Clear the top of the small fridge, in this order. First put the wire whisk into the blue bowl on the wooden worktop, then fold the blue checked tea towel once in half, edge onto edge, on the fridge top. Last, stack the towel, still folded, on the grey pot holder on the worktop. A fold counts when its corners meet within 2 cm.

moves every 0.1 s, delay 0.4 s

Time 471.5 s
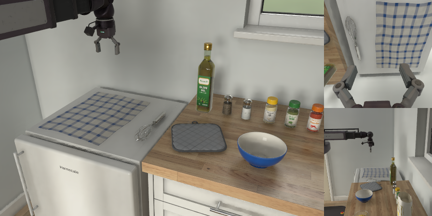C527 R450577522500600500409500541070e438529500

hold
R505500502
R514500505500500500494
R525500510
R535500513500499500492
R542500516
R546500518500499500493
R549500519
R549500518500499500495
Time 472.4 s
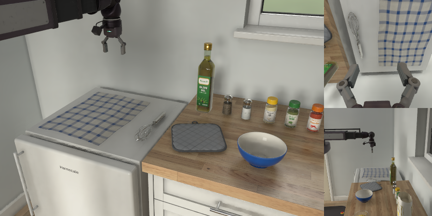C527 R463577527499600500408500540058e447529504

R544500516
R538500514500499499500
R530500512
R522500509
R513500505
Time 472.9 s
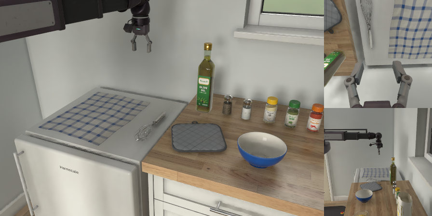C527 R486578535499600500408499539050e470529515

R505500502500500500503
R501500500500500500503
R500500500500500500503
R500500500500500500496
hold
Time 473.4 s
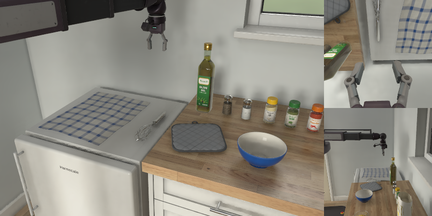C527 R496578539499600499407500538050e480529520

hold
hold
R500501500
R500505500e499505500
R500509500e499509500
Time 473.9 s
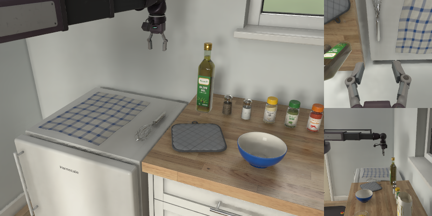C527 R496577539499600499407500538048e480529520

R500514500e499514500
R500518500e499518500
R500523500e500521500
R500526500e500522500
R500529500e500522500
R500529500e500522500
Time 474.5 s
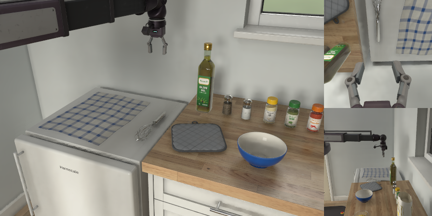C527 R496583539499600499407500538048e480534520

R500529500e500522500
R500528500e500522500
R500528500e500522500
R500528500e500522500
R500529500e500522500
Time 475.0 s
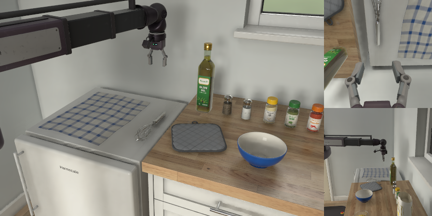C527 R496596539499600499407500538048e480547520

R500529500e500522500
R500529500e500522500
R500529500e500522500
R500529500e500522500
R500528500e500522500
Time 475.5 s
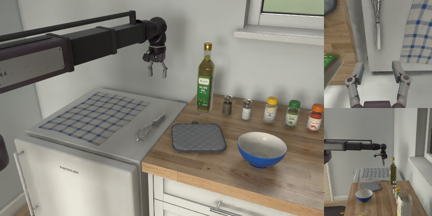C527 R496608539499600499407500538048e480559519

R500529500e500522500
R500529500e500522500
R500529500e500522500
R500528500e500522500
R500528500e500522500
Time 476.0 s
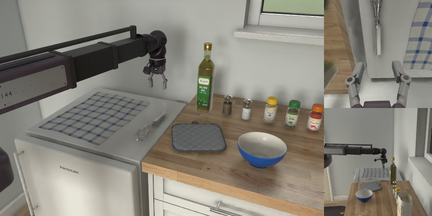C527 R496621539499600499407500538048e480572519

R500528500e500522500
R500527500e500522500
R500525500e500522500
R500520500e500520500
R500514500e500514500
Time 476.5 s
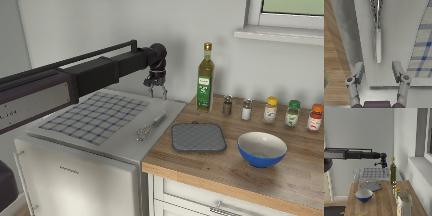C527 R496633539499600499407500538048e480584519

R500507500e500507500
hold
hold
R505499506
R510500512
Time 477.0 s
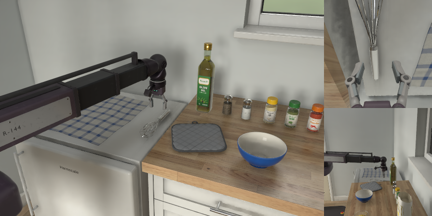C527 R496642539499600499407500538048e480593519

R515500517
R517500519
R515500517
R511500512500501500500
R506499506
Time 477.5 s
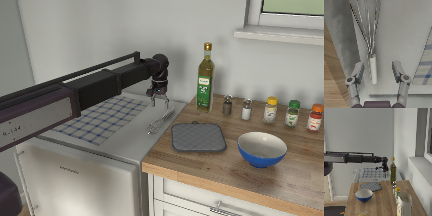C527 R500642544499600499407500538048e483593524

hold
hold
hold
R500503500
R500509500e499509499
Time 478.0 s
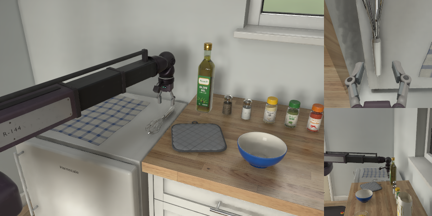C527 R505642549499600499408500539048e489593530

R500517500e499516499
R500524500e499521499
R500527500e499523499
R500526500e499522499
R500523500e499522499
R500516500e499517499
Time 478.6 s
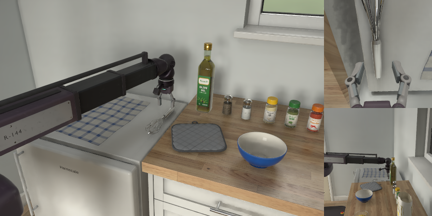C527 R505647549499600499408500539048e488599529

hold
R500500500
hold
hold
R500500500500500500460
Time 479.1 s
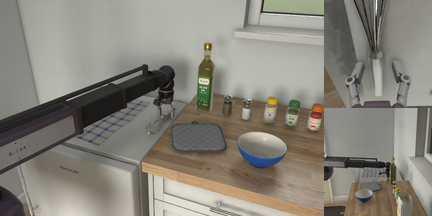C527 R505658549499600499408500539048e488609529

R500500500500500500460
R500500500500500500460
R500500500500500500460
hold
hold
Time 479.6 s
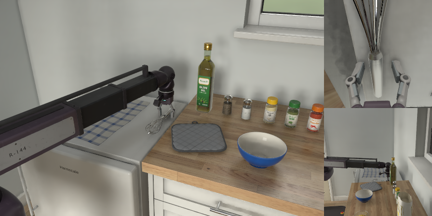C527 R505658549499600499408500539039e488609529

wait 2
R500499500
R500495500e499495499
R500489500e499489499
R500482500e499483499
R500476500e499479499
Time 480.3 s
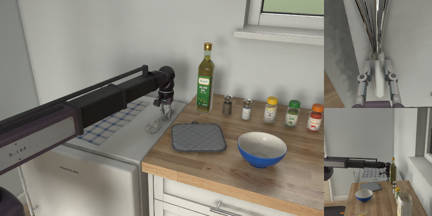C527 R505658549499600499408500539019e488609529

R500471500e499478499
R500470500e499478499
R500471500e499478499
R500471500e499478499
R500472500e499478499
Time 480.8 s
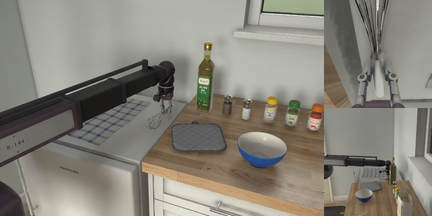C527 R505648549499600499408500539019e488599529

R500471500e499478499
R500471500e499478499
R500471500e499478499
R500471500e499478499
R500471500e499478499
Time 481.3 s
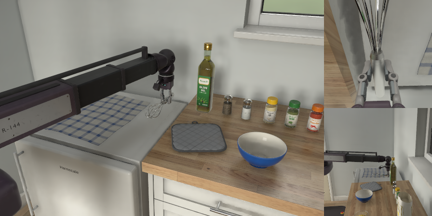C527 R505637549499600499408500539019e488587529

R500472500e499478499
R500476500e499478499
R500483500e499483499
hold
R500499500
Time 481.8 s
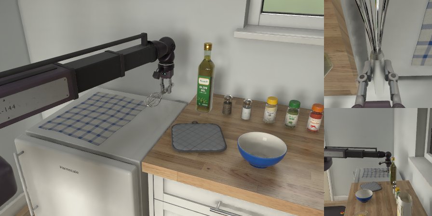C527 R505624549499600499408500539019e488574529

hold
hold
R501500489499500500500
R501500477498500501500
R502500464497500501500
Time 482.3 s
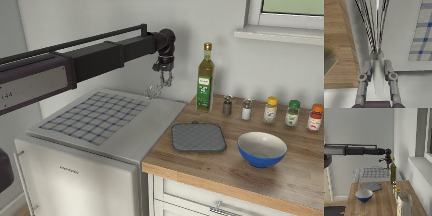C527 R505619549499600499408500539019e488570529

R503500454496500502500
R505499446495500502500
R507499441495501502500
R510499440495501502500
R514499442495500502500
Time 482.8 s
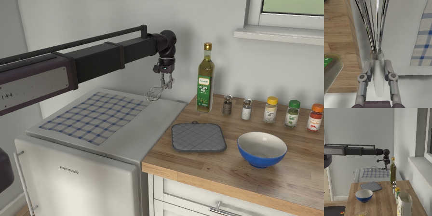C527 R506619535498600495408500539019e489570518

R521498446495500502500
R529498449495500502500
R537499453496500501500
R543499457496500501500
R545499460496500501500
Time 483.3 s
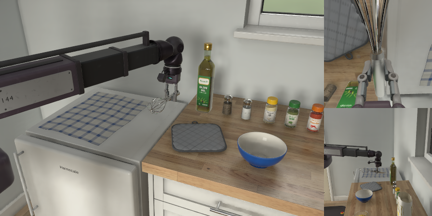C527 R511619506494599488408499539019e496570493

R546499461497500501500
R545499460497500500500
R545499460497500500500
R545499461497500501500
R545499461497501501500
